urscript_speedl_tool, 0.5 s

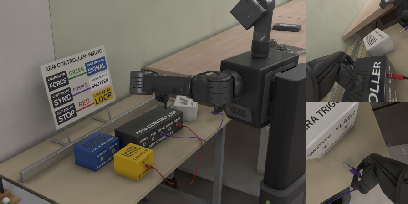R 325 878 1896, -13 71 -69, 13 71 70, 3, tips 15 28 90, 16 48 91, 6 38 53, -9 36 47, -18 35 42. L 50 775 1782, 0 99 13, 7 13 -99, 14, tips 14 -21 91, 14 -58 91, 5 -37 62, -8 -34 56, -18 -33 50. Base. Camera 1736, 0 39 92, 100 1 0

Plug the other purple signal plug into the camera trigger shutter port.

speedl(in_tool([0.000, 0.001, 0.000, 0.00, 0.00, 0.00]), a=5) # right
rq_move(255) # right
set_thumb([0.000, 0.000, 0.000]) # right
set_index([0.000, 0.000, 0.000]) # right
set_middle([0.000, 0.000, 0.000]) # right
set_ring([0.000, 0.000, 0.000]) # right
set_little([0.000, 0.000, 0.000]) # right
speedl(in_tool([0.133, -0.167, 0.065, 0.00, -0.03, -0.24]), a=5) # left
rq_move(209) # left
set_thumb([0.000, 0.000, 0.000]) # left
set_index([0.000, 0.000, 0.000]) # left
set_middle([0.000, 0.000, 0.000]) # left
set_ring([0.000, 0.000, 0.000]) # left
set_little([0.000, 0.000, 0.000]) # left
set_base([0.000, 0.000, 0.000])
